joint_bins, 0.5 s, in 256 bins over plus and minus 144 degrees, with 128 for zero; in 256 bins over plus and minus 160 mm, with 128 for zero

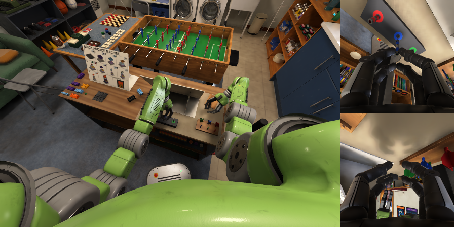R joints 36 27 39 16 146 148 -108, 476 -359 844, -17 63 -76, -97 -26 0, 17, tips 18 -17 147, 18 17 147, -18 17 146, -18 -17 146. L joints -29 5 58 39 128 147 -104, 456 -42 876, -22 -2 -98, 25 -97 -4, 4, tips 18 9 147, 18 -10 147, -18 -7 146, -18 5 146. Torso joints 718. Base. Camera 99 -13 1548, 49 -8 -87, -16 -99 0

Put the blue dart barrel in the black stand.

128 128 128 128 128 128 128 35 128 128 128 128 128 128 128 128 128 128 128 128 129 131 126 125 129 129 126 0 128 128 128 128 128 128 128 128 128 128 128 128 128 128 128 128
